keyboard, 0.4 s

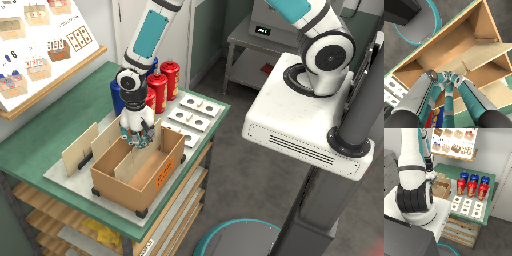R -109 790 746, 7 100 -4, -89 7 44, 6, tips 0 -7 146, 5 0 149, 5 12 145, -5 12 145, -5 0 149. Base. Camera 967, 4 69 72, 100 -6 0

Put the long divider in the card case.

> f35 z25
